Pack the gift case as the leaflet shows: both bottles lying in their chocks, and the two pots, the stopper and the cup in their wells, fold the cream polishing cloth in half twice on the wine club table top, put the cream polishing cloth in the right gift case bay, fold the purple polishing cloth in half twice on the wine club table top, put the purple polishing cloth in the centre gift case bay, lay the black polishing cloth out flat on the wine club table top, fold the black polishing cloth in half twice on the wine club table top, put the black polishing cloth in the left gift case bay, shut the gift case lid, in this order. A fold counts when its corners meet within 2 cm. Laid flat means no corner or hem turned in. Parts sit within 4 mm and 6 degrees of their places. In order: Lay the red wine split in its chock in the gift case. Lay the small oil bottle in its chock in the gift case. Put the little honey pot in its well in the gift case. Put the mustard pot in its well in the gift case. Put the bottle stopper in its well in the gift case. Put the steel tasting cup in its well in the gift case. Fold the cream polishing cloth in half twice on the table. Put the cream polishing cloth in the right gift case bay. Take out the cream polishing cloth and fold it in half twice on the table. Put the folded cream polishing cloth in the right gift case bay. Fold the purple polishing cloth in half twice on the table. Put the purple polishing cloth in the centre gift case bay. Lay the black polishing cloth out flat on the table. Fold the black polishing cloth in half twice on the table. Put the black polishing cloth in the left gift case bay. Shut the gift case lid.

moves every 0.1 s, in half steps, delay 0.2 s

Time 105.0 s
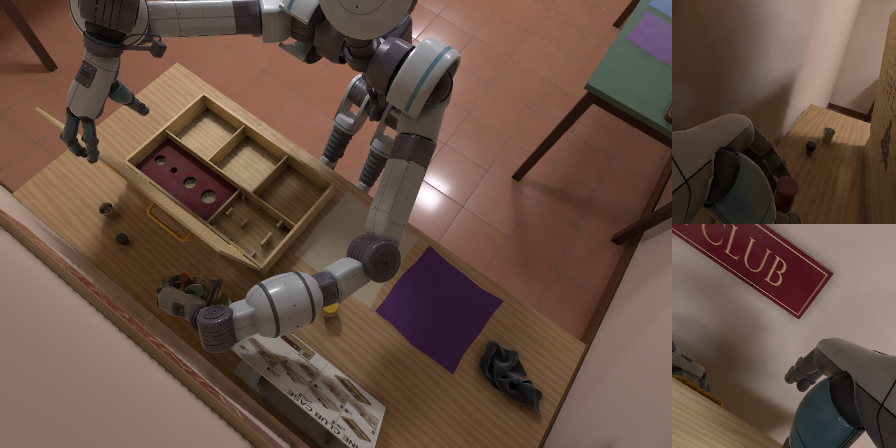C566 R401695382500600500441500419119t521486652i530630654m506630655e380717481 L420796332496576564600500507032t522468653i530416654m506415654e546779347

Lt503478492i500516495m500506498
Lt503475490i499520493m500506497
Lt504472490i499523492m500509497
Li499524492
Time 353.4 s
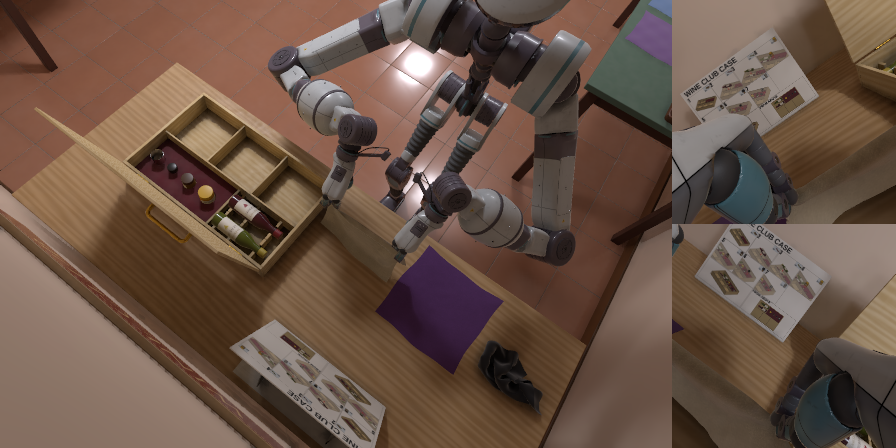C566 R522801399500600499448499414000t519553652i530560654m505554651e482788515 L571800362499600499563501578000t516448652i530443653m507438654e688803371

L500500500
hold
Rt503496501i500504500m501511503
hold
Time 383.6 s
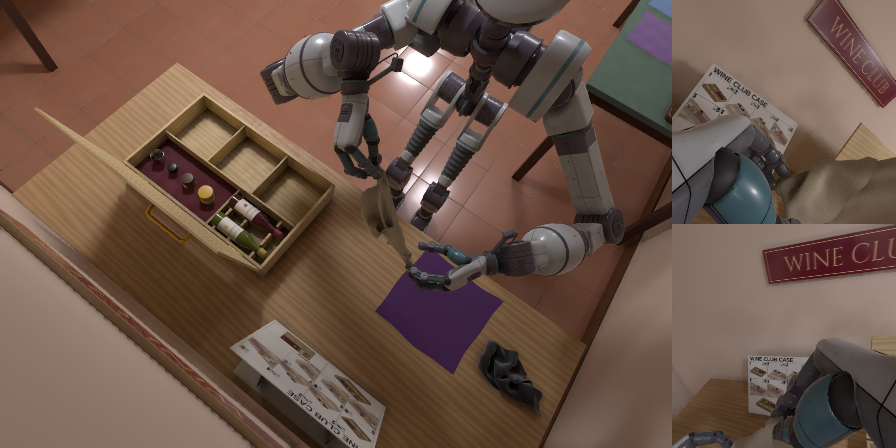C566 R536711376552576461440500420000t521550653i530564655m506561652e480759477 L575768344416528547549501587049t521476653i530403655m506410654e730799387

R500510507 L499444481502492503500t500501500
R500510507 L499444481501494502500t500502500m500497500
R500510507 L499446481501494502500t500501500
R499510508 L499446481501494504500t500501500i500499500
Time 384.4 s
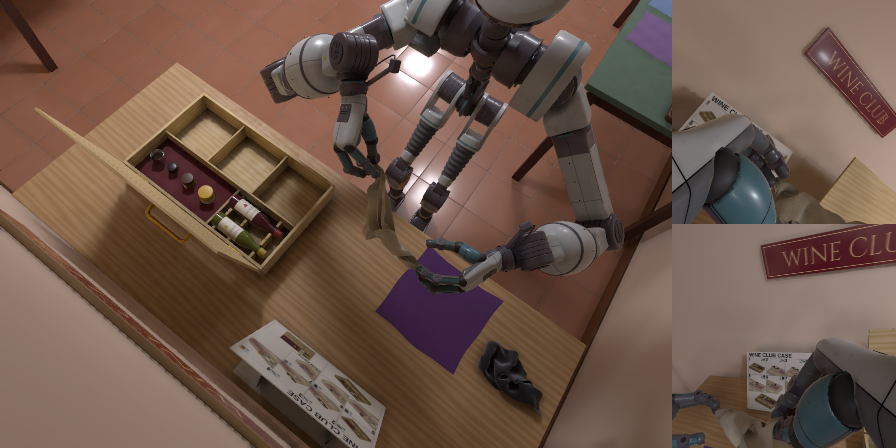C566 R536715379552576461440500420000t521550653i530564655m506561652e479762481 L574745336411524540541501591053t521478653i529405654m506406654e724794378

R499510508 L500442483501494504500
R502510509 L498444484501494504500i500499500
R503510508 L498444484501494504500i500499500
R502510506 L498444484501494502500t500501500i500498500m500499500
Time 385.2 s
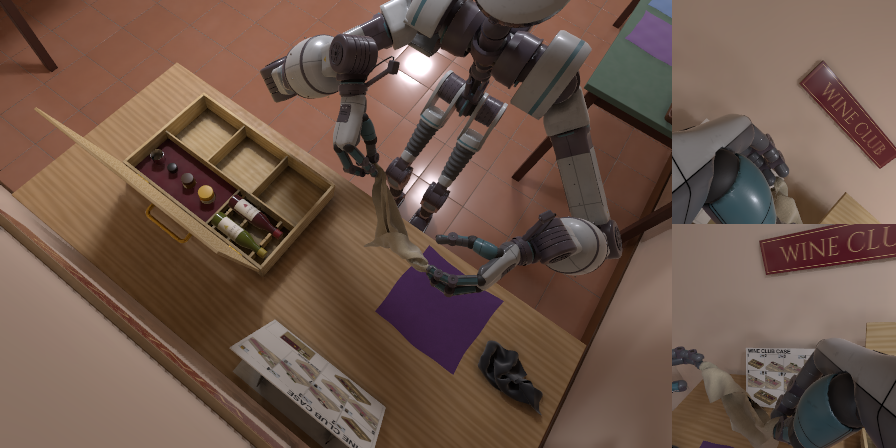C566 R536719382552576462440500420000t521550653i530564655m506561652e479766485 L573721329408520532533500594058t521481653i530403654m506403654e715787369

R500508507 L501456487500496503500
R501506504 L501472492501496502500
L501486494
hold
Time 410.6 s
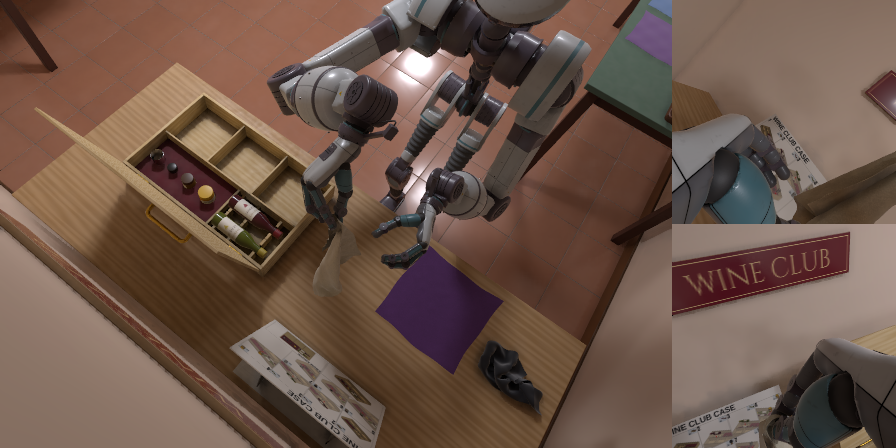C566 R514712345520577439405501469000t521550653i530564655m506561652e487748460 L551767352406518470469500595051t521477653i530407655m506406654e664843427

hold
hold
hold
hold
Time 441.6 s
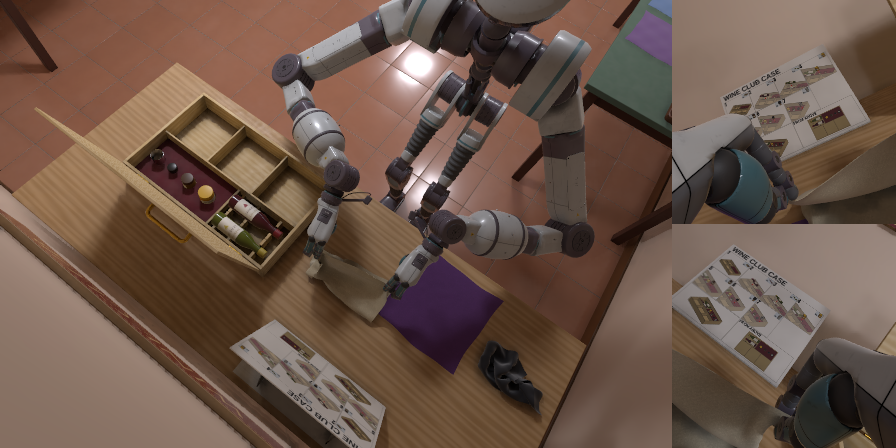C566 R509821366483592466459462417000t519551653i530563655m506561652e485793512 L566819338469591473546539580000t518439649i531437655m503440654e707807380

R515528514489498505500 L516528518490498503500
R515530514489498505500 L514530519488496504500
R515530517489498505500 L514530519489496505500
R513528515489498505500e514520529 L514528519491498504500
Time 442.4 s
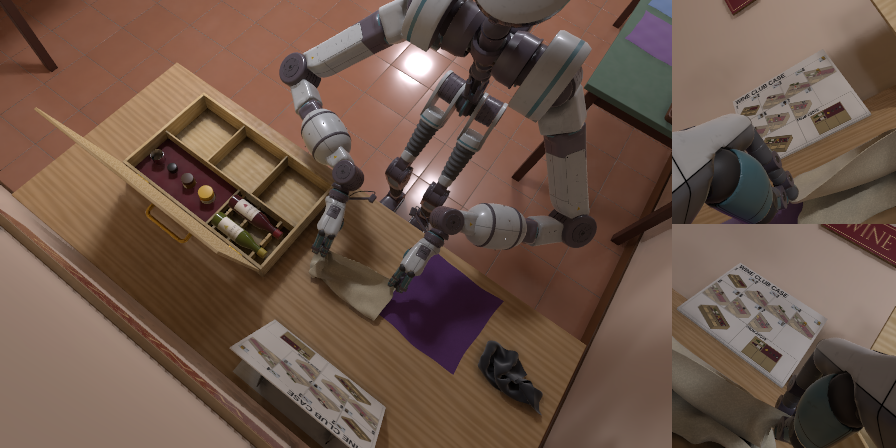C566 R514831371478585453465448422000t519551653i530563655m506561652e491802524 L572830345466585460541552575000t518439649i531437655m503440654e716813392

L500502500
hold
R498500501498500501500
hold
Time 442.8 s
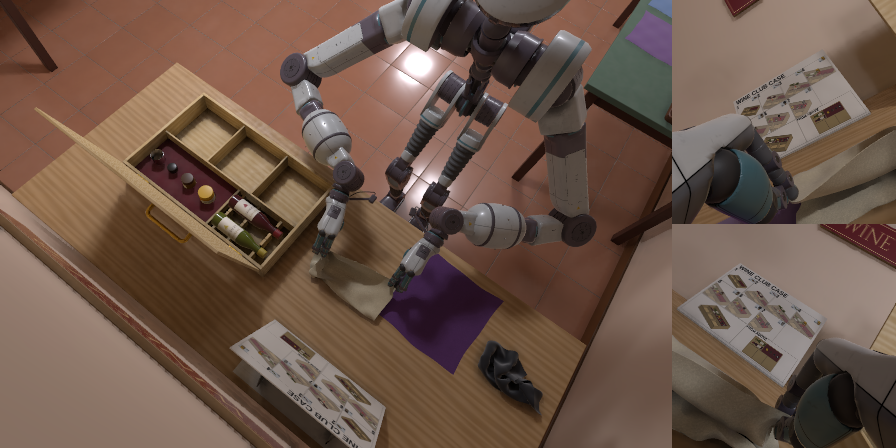C566 R514832371478585452464447423000t519551653i530563655m506561652e491803525 L572830345466585459541553575000t518439649i531437655m503440654e717814393

R497496500502500499500 L498496497502500499500
R494484495505502496500 L491486492505502496500
R488470491508502494500 L484474482509504496500
R483460487511504492500 L479466475511504495500e475474456
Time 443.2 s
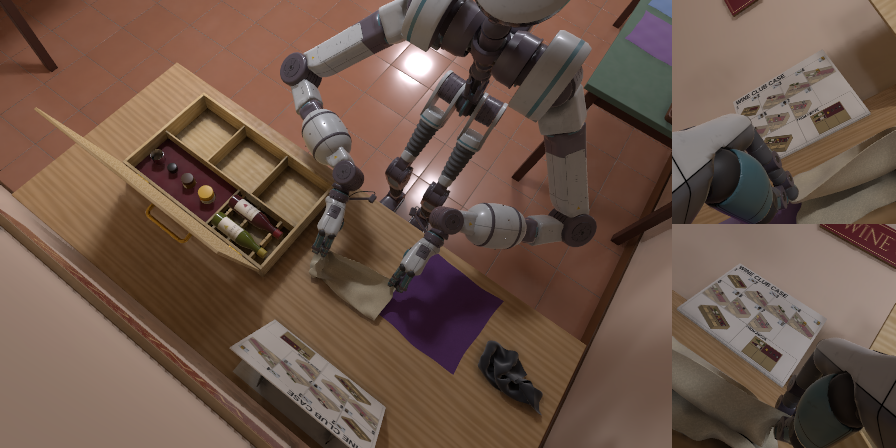C566 R514831371478585453464448423000t519551653i530563655m506561652e491803525 L572830345466585460542552575000t518439649i531437655m503440654e716814393

R481454487513504491500 L475460473512506493500
R483452487513504491500 L475458473514506492500
R483452487513504491500e477462465 L475458473514506492500
R482454486513504491500 L478458474514506492500
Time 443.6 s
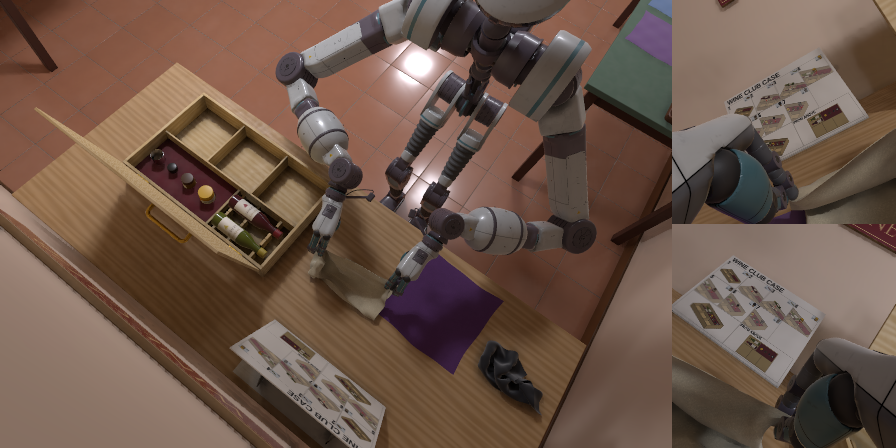C566 R511823369482590460459456420000t519551653i530563655m506561652e488798520 L567823340469589468546544577000t518439649i531437655m503439654e712809385

R481454484513504491500 L477456472512506493500
R482454486515504489500 L477456472512506493500
R482452486515504489500 L474456472514506492500t508475487
R482452486514502492500 L474456472515506494500
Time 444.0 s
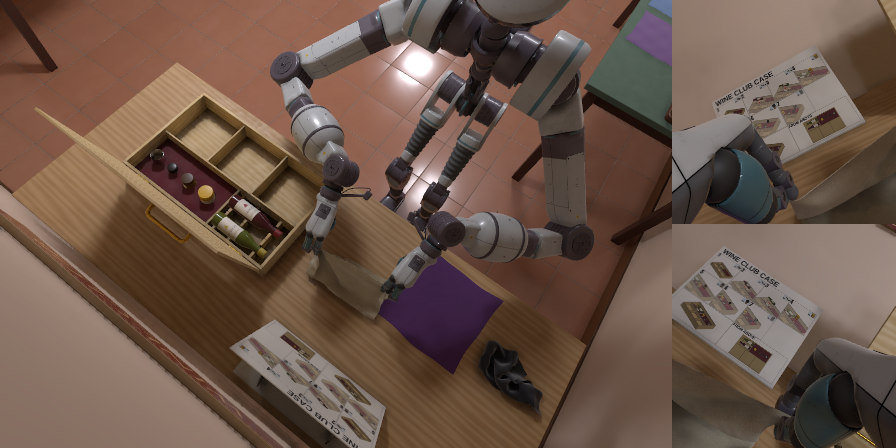C566 R508814366487594469454466418000t519551653i530563655m506561652e484791513 L563815335473593477552534579000t518438649i531437655m503439654e704804376

R484454485514502492500 L474458472514506495500e463466463
R484454485513504491500e489462461 L479460471512506493500
R482454486513504491500 L479458471512506493500
R482452489513504491500 L476458471514506492500
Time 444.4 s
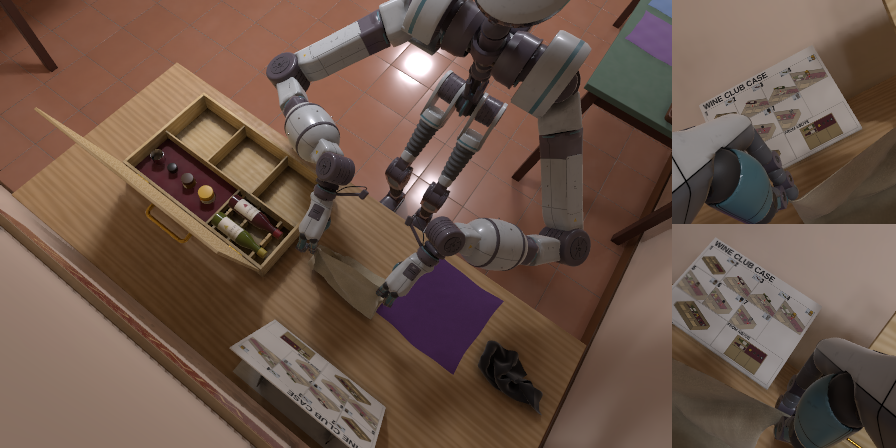C566 R504805364493597478451478416000t520551653i530563655m506561652e481785505 L558806330477596488556524579000t518438649i531437655m503439654e696798369

R481456487513504491500 L474460472514506492500
R478454484510504493500 L474458472512506493500
R481458481508502494500 L477456472511506495500
R483458480 L481456474506504495500
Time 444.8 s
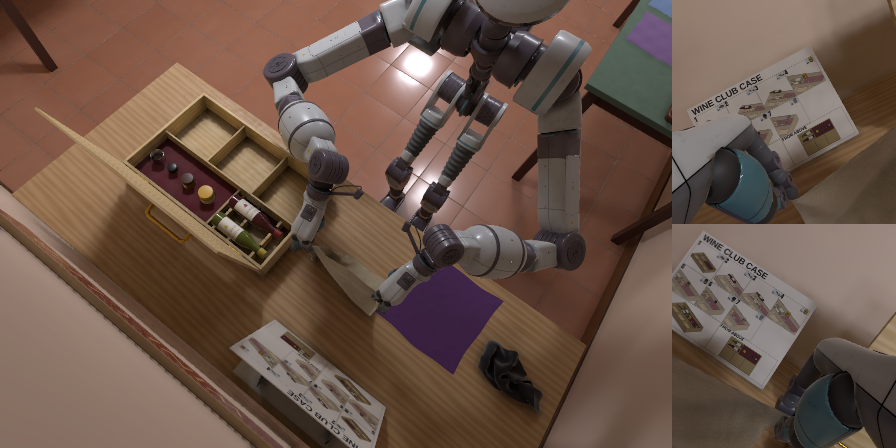C566 R501795361499599487447488416000t520551653i530563655m506561652e480778497 L553798325482598498561513578000t518438649i531437655m503439654e687791363

R482456479504500499500 L484454475503502498500
R483456480 L482454476503500498500
R482458479502500499500e497470475 L482454476
R480460480502500499500 L482456476502500499500
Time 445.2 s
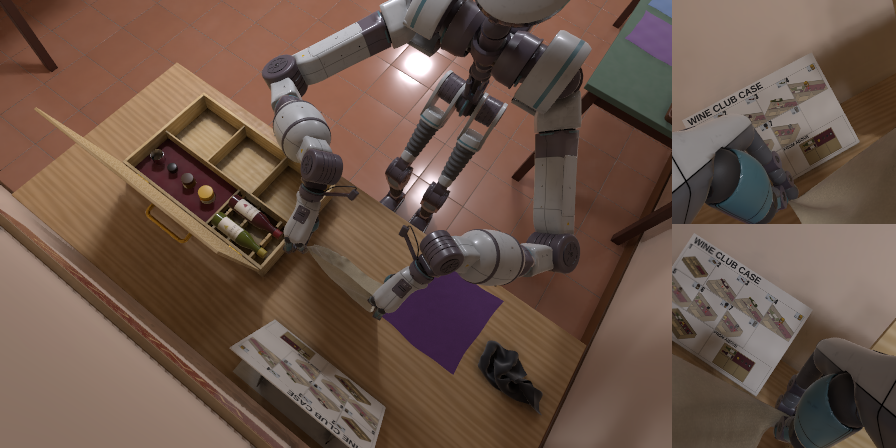C566 R497787357501600491447493416000t520551653i530563655m506561652e480773491 L549789320484599503563507577000t518438649i531437655m503439654e678785358

R480460480502500499500 L482458476502500499500
R483458480502500499500 L482456476
R485458479502500499500 L485456476500500497500
R485460479502500499500 L485454476502500499500
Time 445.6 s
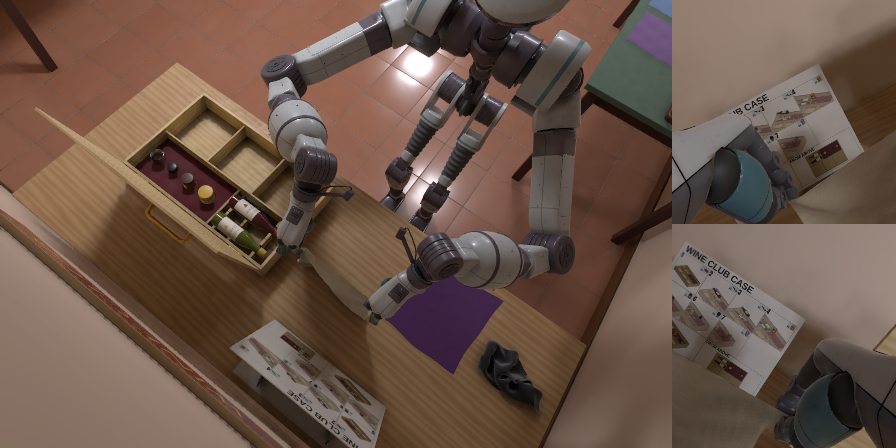C566 R494778353501600492447494416000t520551653i530563655m506561652e479767485 L545780315486599505563505577000t518438649i531437655m503439654e671780355

R485458479502500499500 L483454477502502499500
R483460477502500499500 L483456477503502498500
R483456477502500499500 L482454476
R482458479502500499500 L482456476500500497500e469460488
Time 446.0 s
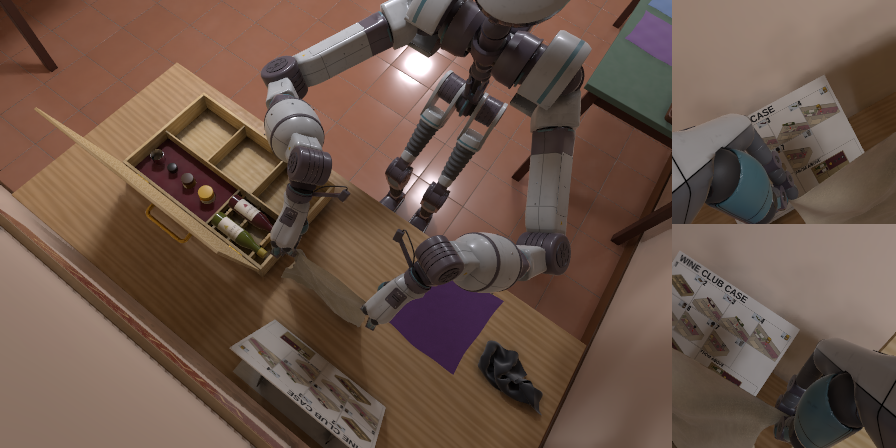C566 R491770348503600494447496415000t520551653i530563655m506561652e480762479 L542771310487599507564503577000t518438649i531437655m503439654e664774353

R483456480502500499500 L483458477
R483458480502500499500 L482454479502500499500
R485464483502500499500e503466478 L484462482
R489474485 L488472484
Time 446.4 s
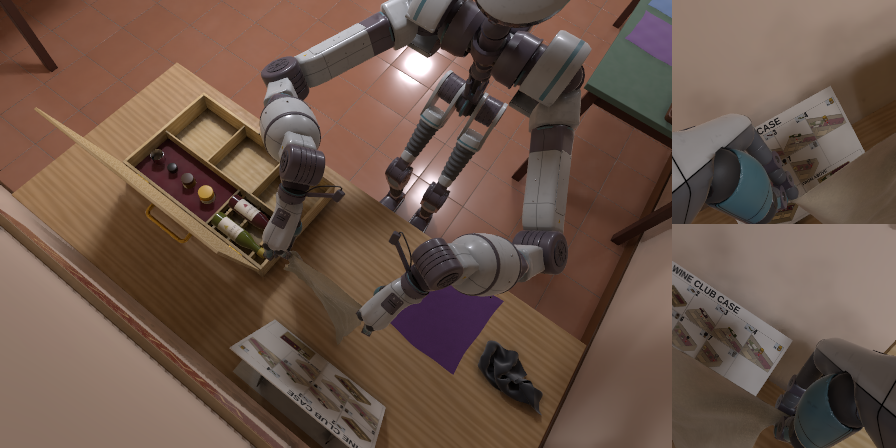C566 R487761344504600495447498415000t520551653i530564655m506561652e481756473 L538762305489599508564501577000t518438649i531437655m503439654e657766351

R494484492 L495486489
R498494497500500500500 L496494495500500500500
hold
hold
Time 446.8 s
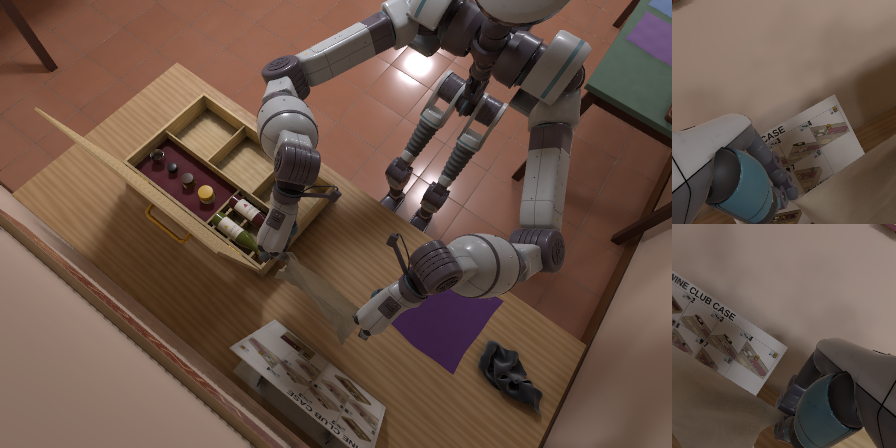C566 R485757342504600496447499415000t520551653i530564655m506561652e482751470 L536757303489599509564500577000t518438649i531438655m503439654e652761350

hold
hold
hold
hold
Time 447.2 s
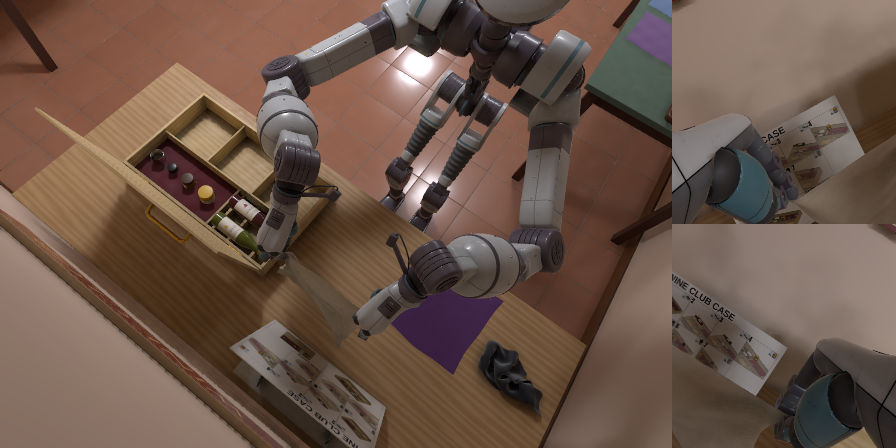C566 R485756342504600496447499415000t520551653i530564655m506561652e482751470 L536756303489599509564500577000t518438649i531438655m503439654e652761350

hold
hold
hold
hold
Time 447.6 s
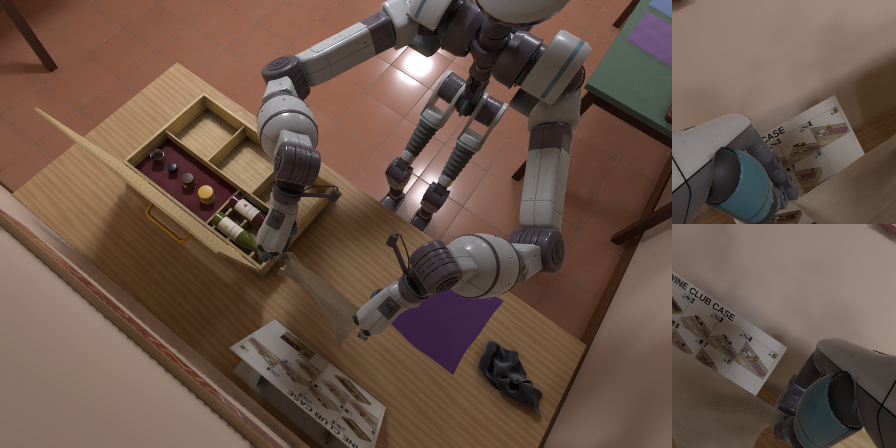C566 R485756342504600496447499415000t520551653i530564655m506561652e482751470 L536756303489599509564500577000t518438649i531438655m503439654e652761350

hold
hold
hold
hold
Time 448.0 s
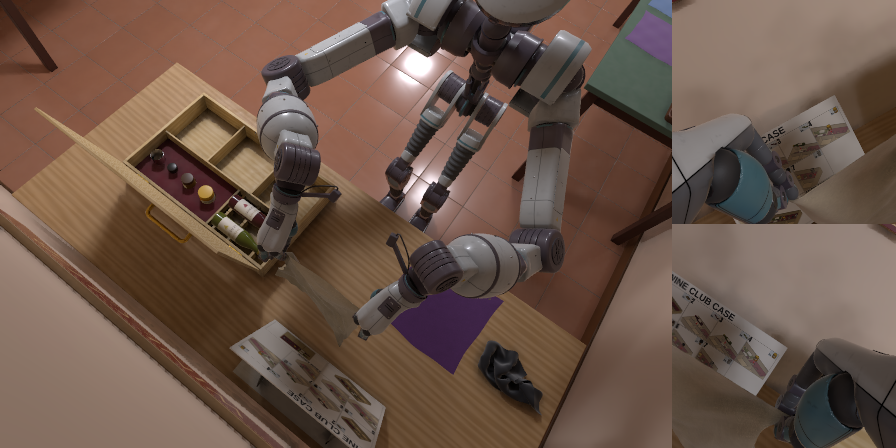C566 R485756342504600496447499415000t520551653i530564655m506561652e482751470 L536756303489599509564500577000t518438649i531438655m503439654e652761350

hold
hold
hold
R505508506 L505508506
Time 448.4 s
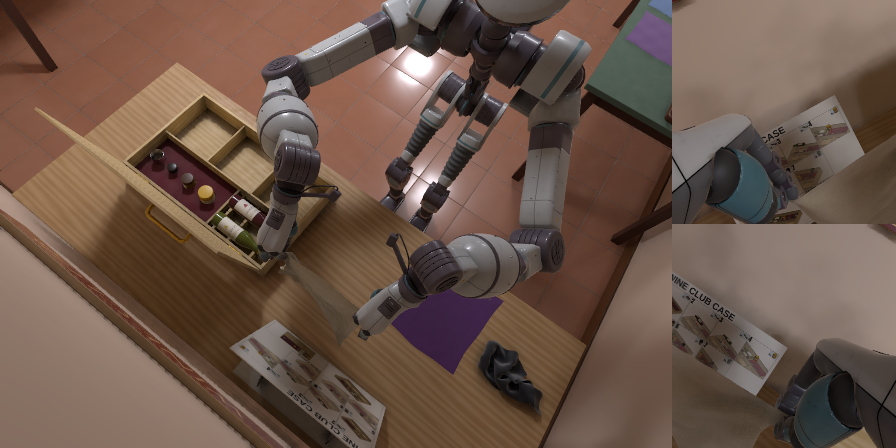C566 R485756342504600496447499415000t520551653i530564655m506561652e482751470 L536756303489599509564500577000t518438649i531438655m503439654e652761350

R509520513498500501500 L509518516498500501500
R517532520497500502500 L515530524497500502500
R522536523497500502500 L518534529495500504500
R525536527497500502500 L520538530495500504500
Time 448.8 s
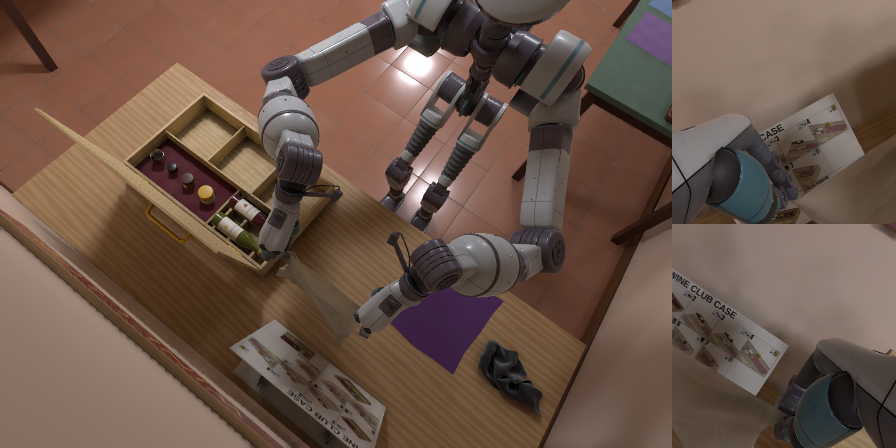C566 R486759343503600495447498415000t520551653i530564655m506561652e482752471 L537759305488599508564501577000t518438649i531438655m503439654e654763350

R523538528497500502500 L519538533497500502500
R522538531497500502500 L519538533497498502500
R521540532 L521536532497498502500
R521538532498500501500 L524538532497500502500
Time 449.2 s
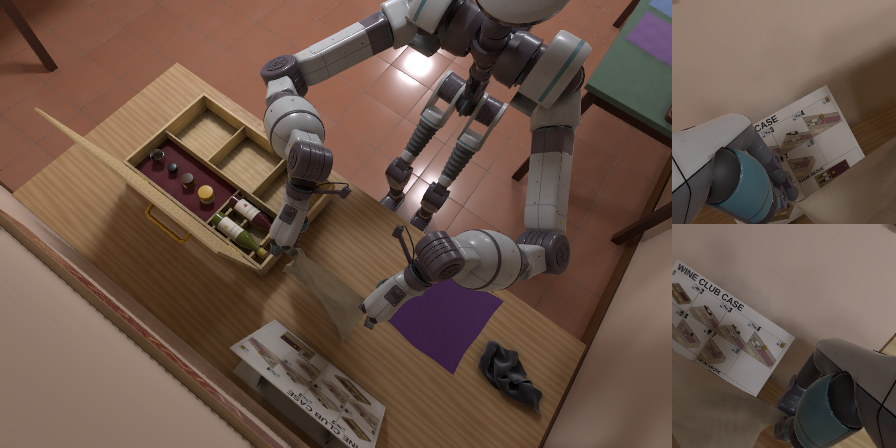C566 R491767349501600492447494415000t520551653i530563655m506561652e480759478 L541766311486599505564505577000t518438649i531438655m503439654e661771352

R522538531497500502500 L525536531
R522536531497500502500e493520535 L525536531498500501500e544524510
R524534529497500502500e492518533 L525536531497500502500
R522534531 L525536531497500502500
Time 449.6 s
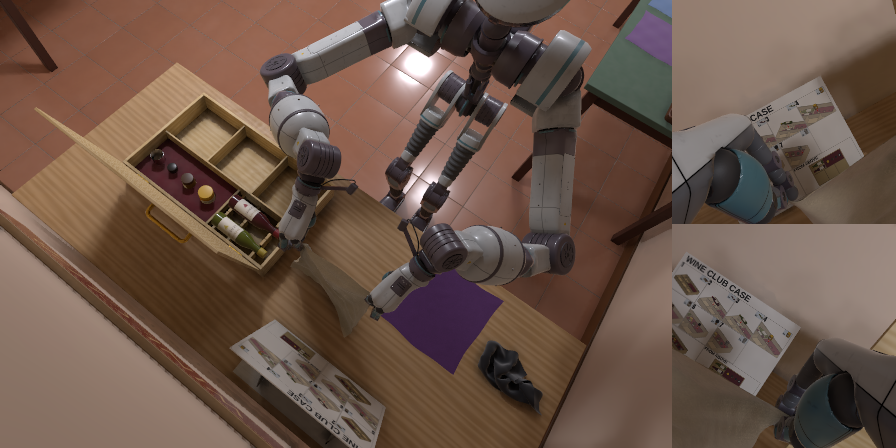C566 R496774355499600490447491416000t520551653i530563655m506561652e479765485 L545774317484599502563508577000t518438649i531438655m503439654e669777354

R525536531497500500500 L524536532498500504500
R524534529496500501500 L524534532
R524538532497500502500 L522536533498500501500
R524536532497500502500 L521534532497500502500
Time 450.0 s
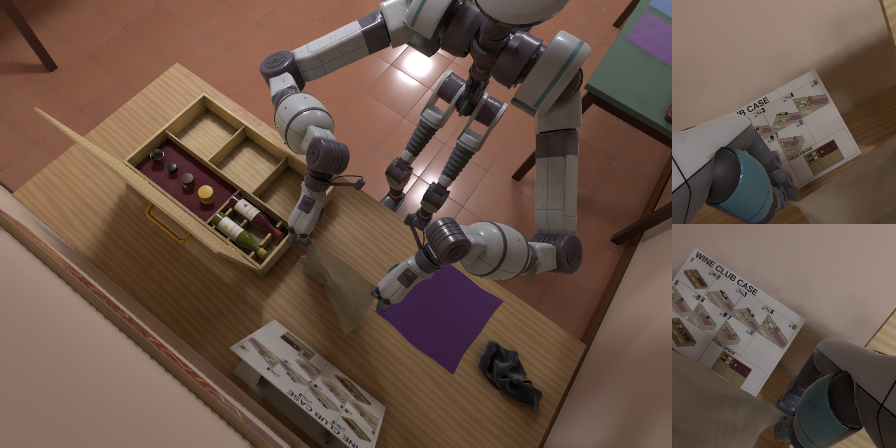C566 R501781361498599487447488416000t520551653i530563655m506561652e478770492 L550781324482598500562512577000t518438649i531438655m503439654e678783357

R522534531 L522534531497500502500
R522536531498500501500 L522536531497498502500
R522534531497500502500 L522536531
R522536531e501516532 L522538531497500502500e540514518
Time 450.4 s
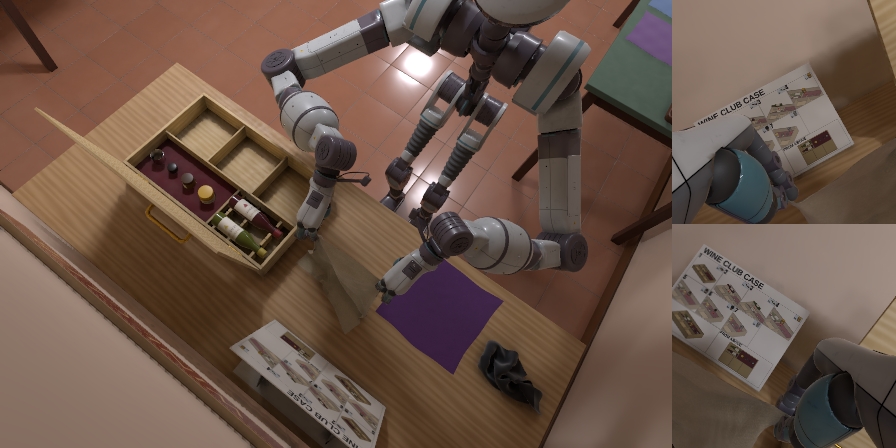C566 R505789368497599485447486416000t520551653i530563655m506561652e478775499 L555788330480598497562515577000t518438649i531438655m503439654e686788360

R522536531497500502500e501514532 L522536531497500502500
R524536532e502516530 L524538529497500502500
R524536532498500501500e504520532 L524540529
R521536532497502502500e504518532 L524538529498500501500
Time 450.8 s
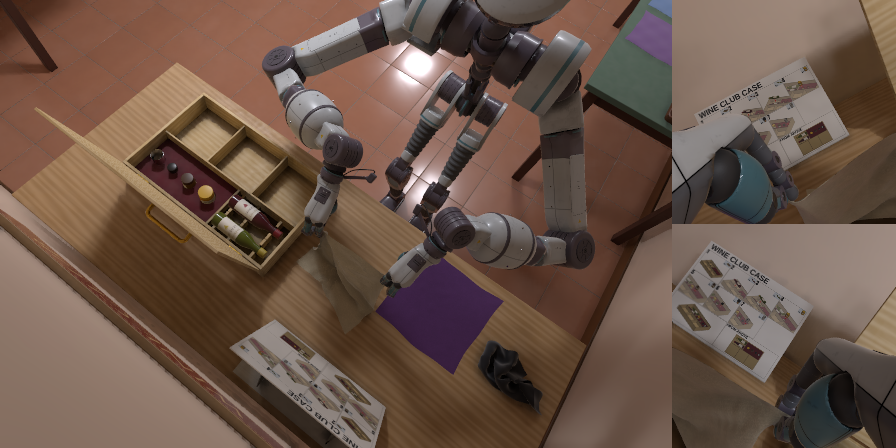C566 R510796374495598482448482417000t520551653i530563655m506561652e478779506 L560796336478597495561518577000t518438649i531438655m503439654e694791364

R520536530 L524536529497498502500
R524536529498500501500 L522538531
R524534529497500502500 L523536528497500502500
R525538531497500502500 L524536529
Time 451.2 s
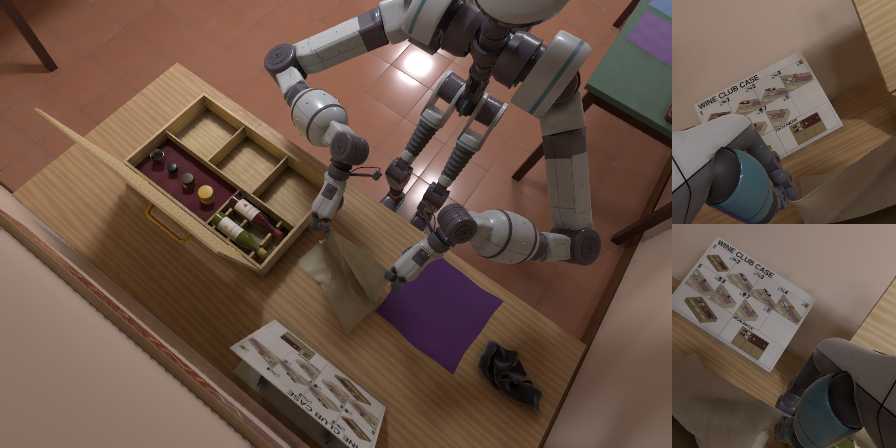C566 R514803380494598481447480418000t520551653i530563655m506561652e479783512 L564803342477597493560520577000t518438649i531438655m503439654e702795368

R526538533497500502500 L524534532497500502500
R525536534 L524536532
R525536534498500501500 L525536534497500502500
R524536532497500502500e506512532 L524536532
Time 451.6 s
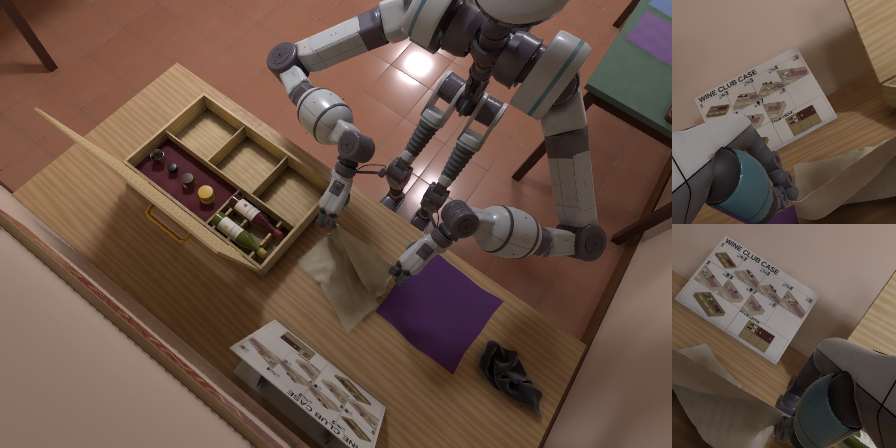C566 R520811387492597478448477418000t520551653i530563655m506561652e481787518 L569811349475596491560523577000t518438649i531438655m503439654e709797373

R522536531497500502500 L522538531498500504500
R521534532497500502500 L522536531
R524536532 L526538533498498501500e535506524
R524536532497500502500 L526534533497498502500
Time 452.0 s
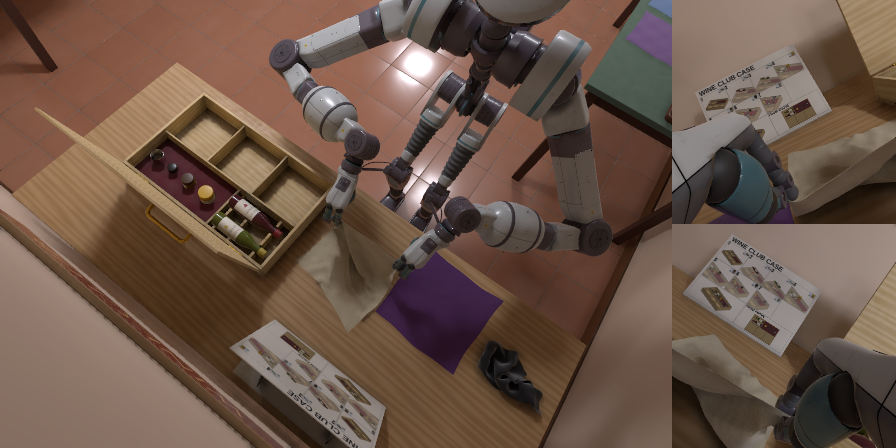C566 R524818393491597476448475418000t520551653i530563655m506561652e482790525 L574818355473596489560526576000t518438649i531438655m503439654e716800379

R524534532 L526534533
R524532532497502502500 L526532533497500502500
R522534531 L525530531
R524536532497500502500e508512528 L524532532498500501500
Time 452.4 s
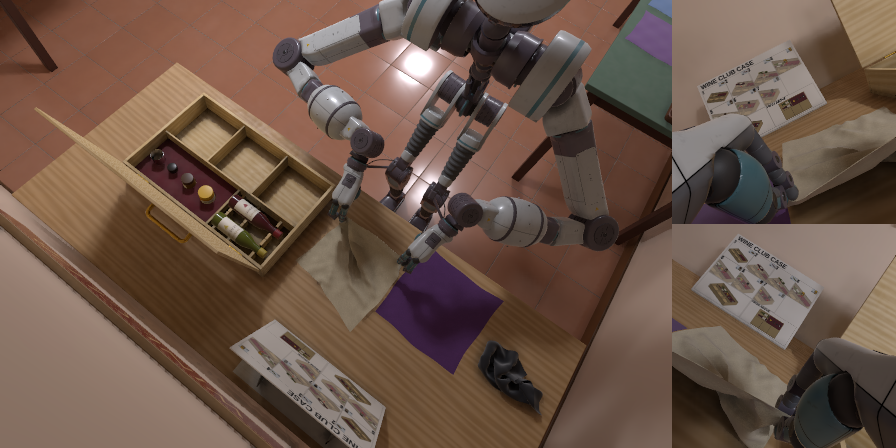C566 R529825400489596474448473419000t520551653i530563655m506561652e485794531 L579825362472595487559528576000t518438649i531438655m503439654e724801384

R522532531e508508528 L522532531498500501500
R518524524498500501500e508508524 L519526526498500501500
R512514516e506506515 L512516516
R506510508e502504509 L506510508
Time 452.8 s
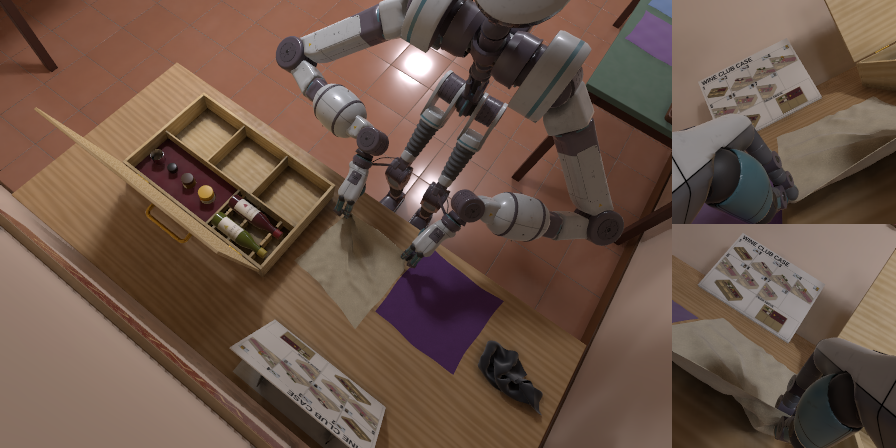C566 R534831406488595472448470420000t520551653i530563655m506561652e487797537 L584831368471595486558530576000t518438649i531438655m503439654e730802390

Re501502504
hold
hold
R501500502498500501500 Li497526487
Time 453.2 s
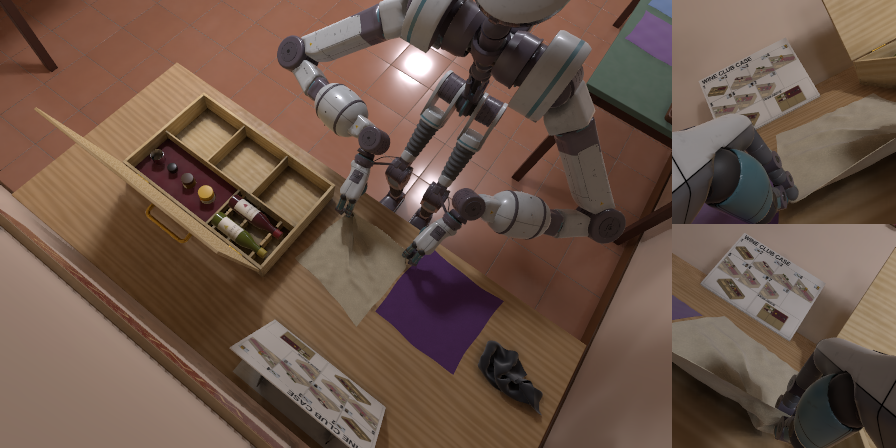C566 R535833407488595472448470420000t520551653i530563655m506561652e488797539 L585833370471594485558530576000t518438649i531438655m503439654e732802392

Rt505529487i499480491m501497498 Lt507482491i497520491m503507495
R500500500t503503497i500503499m500514502 Lt504509501i499497499m502487501
Rt502475501i501527501m500531503 Lt504529504i499473501m500468503
Rt503468501i502533500m500527502 Lt503542505i499466500m501467501
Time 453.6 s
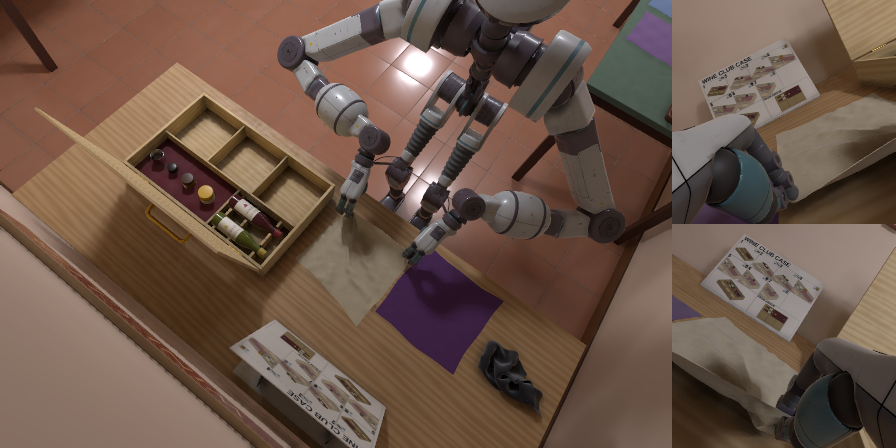C566 R535833408488595472449469420000t519551653i528564655m506562652e488798539 L585833370471594485558530576000t518438649i532438655m504439654e732802392

Rt502465501i501532499m500519500 Lt503550506i498469500m500477501
Rt500483500i500515499m500512500 L500500500498500501500t501528501i498482498m502488498
Lt500510499i499494499
Lt501500500
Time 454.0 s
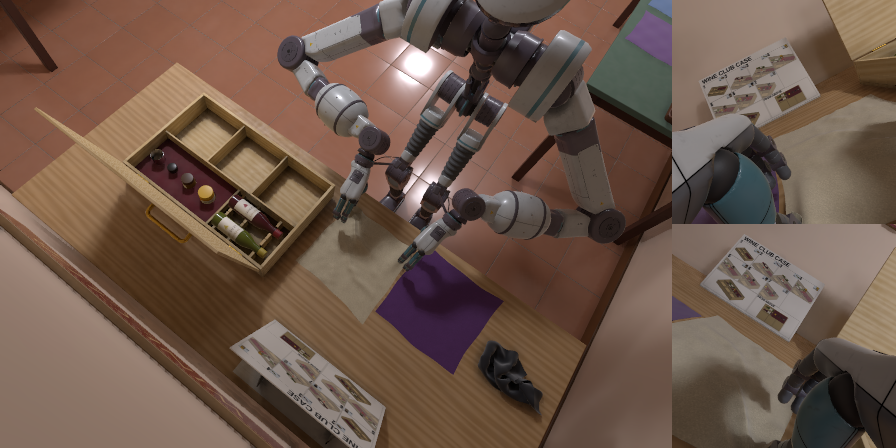C566 R535833407488595472448469420055t522519653i530597655m506592654e488798539 L585833370471594485558530576054t521479654i530405655m504407655e732802392

Rt500501500i500499500 Lt500497500
hold
hold
hold
hold
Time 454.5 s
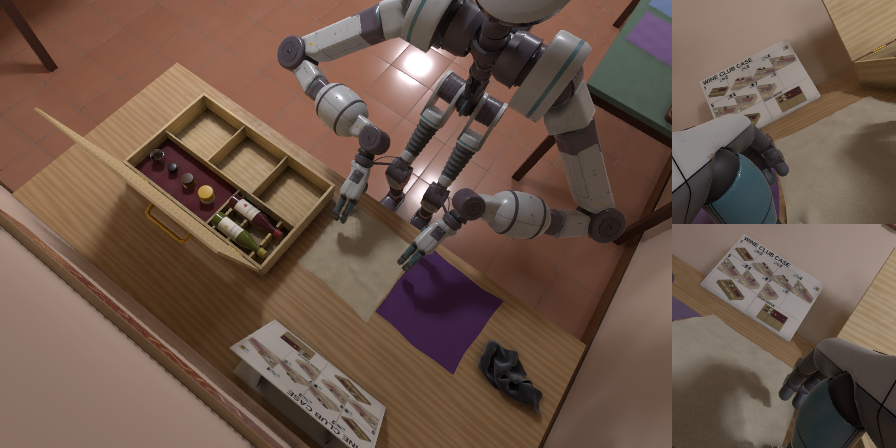C566 R535833407488595472448469420061t521517653i530598655m506598655e488798539 L585833370470594485558531575061t521483653i530401654m506402654e733802392

R498494501 L500494500
R497488502 L501488502
R496482505 L503482500
R496480505 L504480499
R496478505 L504478499
